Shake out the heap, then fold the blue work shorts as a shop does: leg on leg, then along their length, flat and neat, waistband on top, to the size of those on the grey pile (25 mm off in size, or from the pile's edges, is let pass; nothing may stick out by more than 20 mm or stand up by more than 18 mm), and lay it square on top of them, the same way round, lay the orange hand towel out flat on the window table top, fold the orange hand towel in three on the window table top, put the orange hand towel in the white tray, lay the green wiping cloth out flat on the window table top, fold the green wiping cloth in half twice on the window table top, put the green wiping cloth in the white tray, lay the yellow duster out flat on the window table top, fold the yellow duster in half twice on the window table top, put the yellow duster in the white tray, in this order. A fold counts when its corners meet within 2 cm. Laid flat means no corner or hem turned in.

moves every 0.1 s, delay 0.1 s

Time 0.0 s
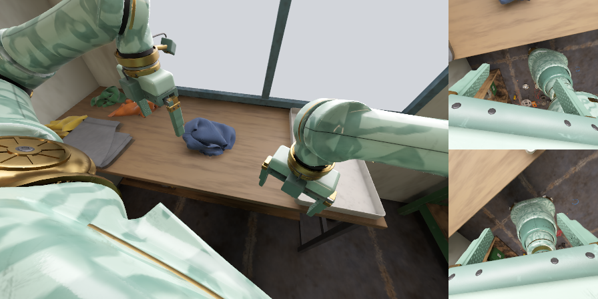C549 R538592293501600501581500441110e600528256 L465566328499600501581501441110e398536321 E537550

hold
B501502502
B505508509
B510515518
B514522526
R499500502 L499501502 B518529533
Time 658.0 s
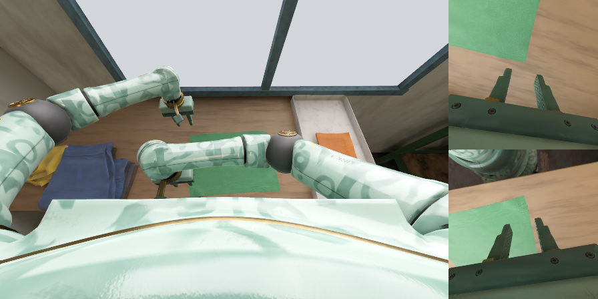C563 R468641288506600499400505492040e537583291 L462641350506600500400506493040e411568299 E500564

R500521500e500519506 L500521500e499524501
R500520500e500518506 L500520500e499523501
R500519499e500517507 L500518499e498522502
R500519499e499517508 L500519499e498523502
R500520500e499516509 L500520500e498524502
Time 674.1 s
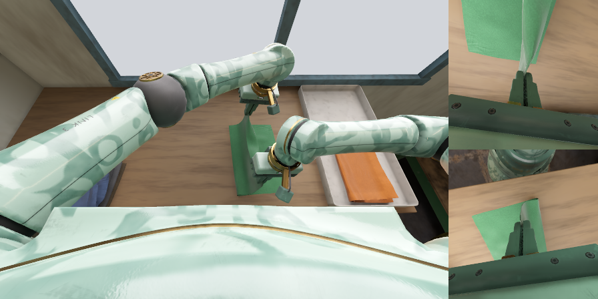C563 R530621286484598490402483492003e611565289 L523621348483598507402484493002e474556303 E500564

R495499499e495505501 L495499499 B501495499
R494500499 L494499499 B501494499
R492500500500499500500 L492500499 B501493498
R491499499 L490500499 B501492498
R490499499 L488499499 B501491498
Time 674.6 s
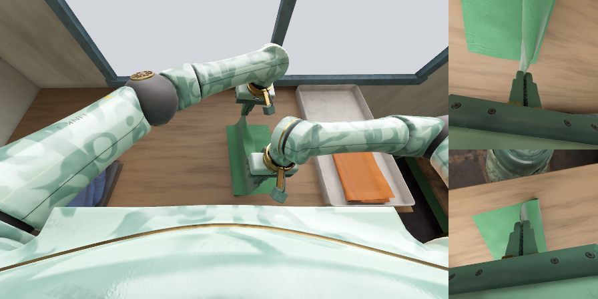C563 R527621286484598490402483492003e608567291 L520621347483598507402484493002e469557305 E500564

R489500499 L488499499499499500500 B501490498
R488500499 L487500499 B501489497
R487500498 L485500499500499500500 B501489497
R486499498500499500500 L484499498 B501488497
R485499499 L483499498 B501486497
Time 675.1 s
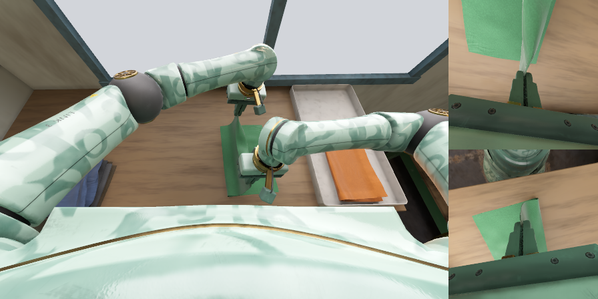C563 R520621285484598490402483491003e601568295 L513621347483598507402484492002e460558307 E500564

R484500499 L483500498 B502486496
R484500498500499501500 L483500498500499501500 B502485496
R483499498 L481500498 B501484496
R483499498 L481499498499499500500 B501484496
R482499497501499500500 L481499497499499500500 B502484496
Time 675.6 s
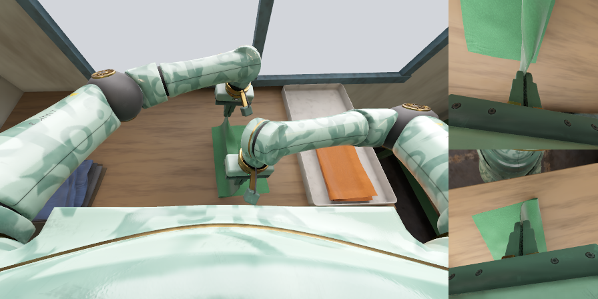C563 R512621285484598489402483490003e592570299 L503621346483598507402484490002e450559308 E500564

R481500498 L479500498500499500500 B502483496
R481500498500499500500 L479501498500499500500 B502483496
R481499498 L480500497 B502483496
R481499498 L479499497 B502483496
R481500498500499501500 L479500497500499500500 B502483496
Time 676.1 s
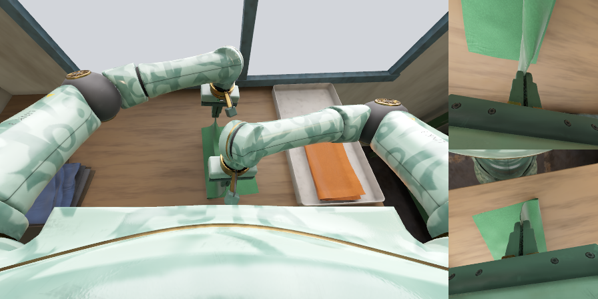C563 R502621284484598490402483488003e581570303 L492621345483598507402484489002e438560309 E500564

R481500498e481505501 L480500497 B501483496
R481499497500499500500 L480500498499499501500 B501483496
R482499497 L480499497499499501500 B502483496
R482499498 L480499498500499500500 B502483496
R483500498500499501500 L480500498500499500500 B502484496
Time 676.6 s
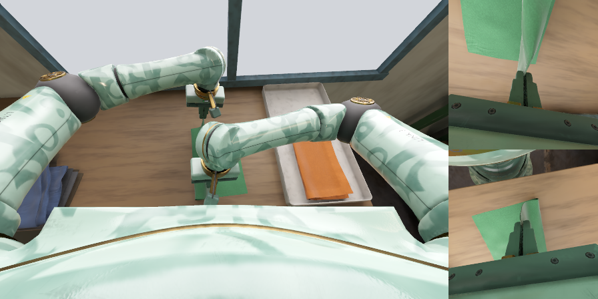C563 R492620283485598489402483487003e570571304 L482621344483598506402484488002e428560308 E500564

R483499497 L481500497 B502485496
R483499497 L482499497500499500500 B501485496
R484499497500499500500 L483499497 B501485496
R485500497 L484499497 B501486496
R486500498 L484500498 B502487497
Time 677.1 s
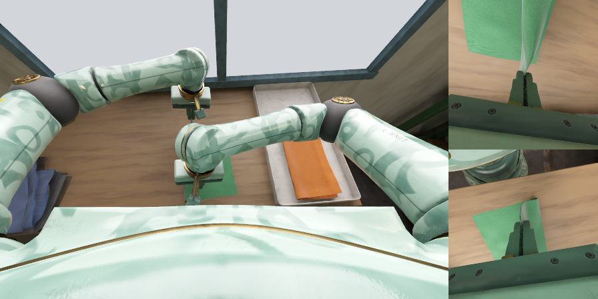C563 R483620281484598489403483485003e561571304 L472621342483598506402484486002e418559305 E500564

R487500498e488503497 L485500498500499501500 B502488497
R488499498 L486500498 B501489497
R489499498500499500500 L488500498 B501489498
R489499497 L489499497 B501490498
R491500499 L490499498500499500500 B501492498
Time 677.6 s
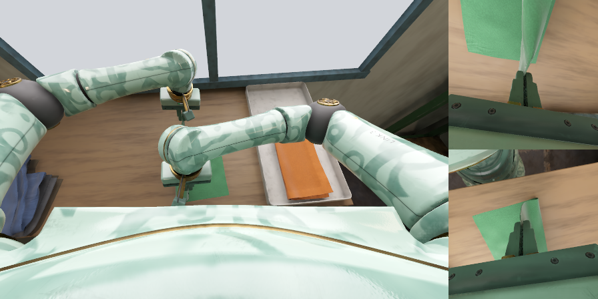C563 R476620280485598489403483484003e554572304 L464621342483598506402484485002e412559303 E500564

R492500499 L491500499 B501493498
R493500498 L492500499 B500494498
R495500498 L494499498 B500495499
R496499498 L496499498 B501496499
R497499499 L497500499 B501497499
